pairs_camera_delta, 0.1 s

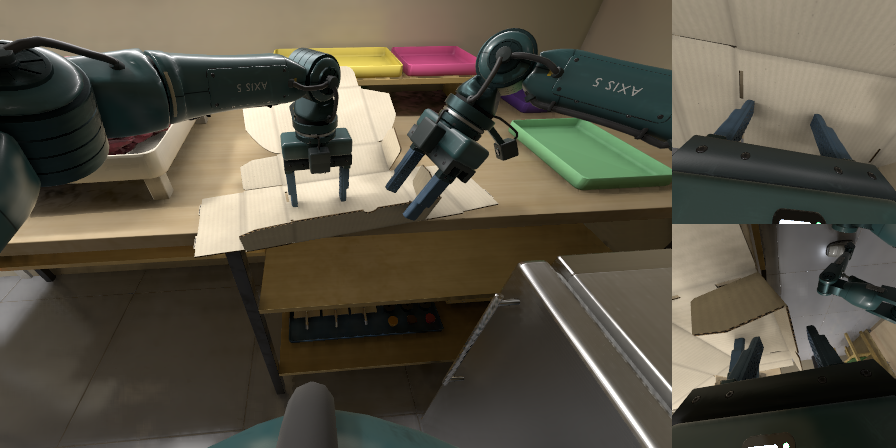R 104 -41 458, -49 73 48, 24 65 -72, 62. L -32 -52 552, 0 74 67, 98 -12 14, 80. Base. Head -4 42. Camera 345, 0 -75 -67

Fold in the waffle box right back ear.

R: position x=+0 y=+8 z=+9 rotation rx=-0.1 ry=+0.0 rz=+0.0 | L: position x=-1 y=+10 z=+7 rotation rx=-0.5 ry=+0.2 rz=+0.2 grip=+10 | base forward=+0 left=+0 turn_left=+0.0
